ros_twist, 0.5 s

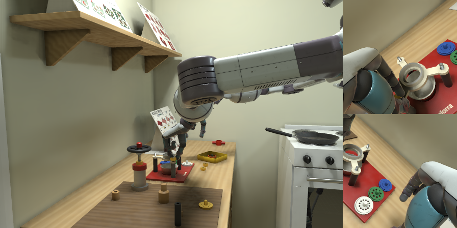R 728 -360 163, 0 0 -100, 93 38 0, 38, tips 22 18 153, 21 98 155, 8 54 93. L 738 -87 111, 0 -2 -100, -100 4 0, 0, tips 26 -45 152, 25 -70 154, 9 -56 79. Base. Camera 281 1090 457, 37 -92 -12, -93 -37 -1

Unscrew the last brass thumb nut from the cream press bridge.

right_twist: {linear: {x: 0.000, y: 0.000, z: 0.000}, angular: {x: 0.00, y: 0.00, z: 0.00}}
right_gripper: {position: 0.038}
right_thumb: {thumb_x: 0.000, thumb_y: 0.000, thumb_z: 0.000}
right_index: {index_x: 0.000, index_y: 0.000, index_z: 0.000}
right_middle: {middle_x: 0.000, middle_y: 0.000, middle_z: 0.000}
left_twist: {linear: {x: -0.001, y: 0.001, z: 0.001}, angular: {x: -0.01, y: 0.00, z: 1.63}}
left_gripper: {position: 0.000}
left_thumb: {thumb_x: -0.002, thumb_y: 0.002, thumb_z: 0.000}
left_index: {index_x: 0.000, index_y: 0.000, index_z: 0.000}
left_middle: {middle_x: 0.000, middle_y: 0.000, middle_z: 0.000}
cmd_vel: {linear: {x: 0.000, y: 0.000}, angular: {z: 0.002}}
